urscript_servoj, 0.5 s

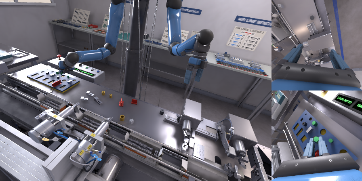R joints 50 5 92 -44 -89 -69, 226 -627 990, -47 -52 -72, -38 85 -36, 17. L joints -5 39 87 0 -113 29, 661 161 1185, 21 -2 -98, -38 92 -10, 94. Torso joints 845. Base. Camera 1206 -318 1523, -78 23 -58, 20 97 12
servoj([0.8698, 0.0862, 1.5974, -0.7645, -1.5614, -1.2002]) # right
rq_move(208) # right
servoj([-0.0948, 0.6782, 1.5110, -0.0017, -1.9768, 0.4975]) # left
rq_move(0) # left
set_torso([0.845])
set_base([0.000, 0.000, 0.0000])

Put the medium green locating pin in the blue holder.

servoj([1.1266, 0.3322, 1.2290, -0.8185, -1.5119, -1.4967]) # right
rq_move(255) # right
set_base([0.000, 0.000, -0.0002])
